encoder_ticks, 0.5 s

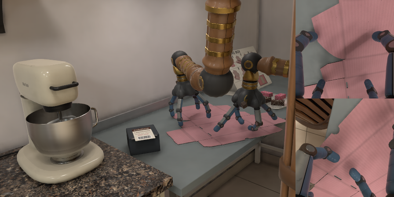R joints -20 -19 -12 117 -7 -93 34, 361 -54 885, 10 0 -100, 99 -7 9, 40, tips 0 -30 163, 144 0 160, 0 30 163, -146 0 158. L joints -23 12 12 87 5 -98 137, 609 84 895, -2 -13 -99, 58 -81 9, 179, tips 0 99 179, 99 0 179, 0 -99 179, -99 0 179. Torso joints 607. Base. Camera -509 680 1351, 91 -31 -27, -34 -94 -8
1824,1832,1910,3378,1972,986,2440,40,0,-30,163,144,0,160,0,30,163,-146,0,158,1785,2184,2190,3039,2105,928,3607,179,0,99,179,99,0,179,0,-99,179,-99,0,179,607,0,0,2048

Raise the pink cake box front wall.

1796,1653,1962,3471,1958,1215,2418,40,0,-30,163,147,0,156,0,30,164,-146,0,157,1750,2173,2170,3078,2067,901,3695,148,0,86,179,77,0,179,0,-79,179,-76,0,179,606,0,0,2048
